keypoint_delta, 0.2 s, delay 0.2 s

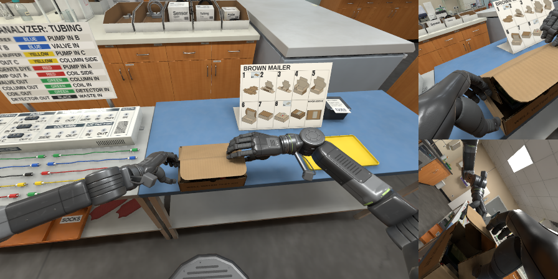R 97 458 337, -72 68 16, -69 -67 -27, 70, tips 15 4 125, 21 89 125, 4 88 125, -12 83 121, -28 85 109. L -115 498 305, 46 88 12, -14 21 -97, 41, tips 15 -19 125, 21 -75 125, 4 -75 125, -13 -76 121, -27 -77 110. Base. Head -3 46. Camera 1397, 0 74 67, 100 0 0

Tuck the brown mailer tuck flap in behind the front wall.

R494491500516506501513523503t500502500i500497500m500500500r500500500l500500501 L484490500500500495501498504t500500500i500500501r500500500l500500500 B500500500 E499500
